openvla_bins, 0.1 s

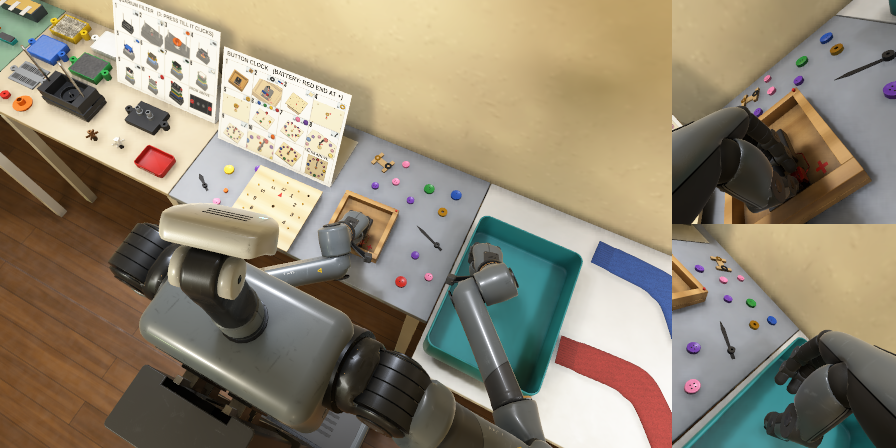R 344 113 1201, 3 44 89, 24 -87 42, 32, tips 17 23 123, 26 71 125, 6 71 124, -15 72 121. L 64 39 1367, 5 43 90, -43 83 -37, 2, tips 17 -36 123, 24 -55 124, 6 -54 124, -13 -41 64. Base. Camera 1283, -4 -45 -89

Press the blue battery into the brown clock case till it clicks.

128 128 128 128 128 128 84 128 128 128 128 128 128 128 128 128 128 128 128 128 128 128 128 128 128 0 128 128 128 128 128 128 128 128 128 128 128 128 128 128 128
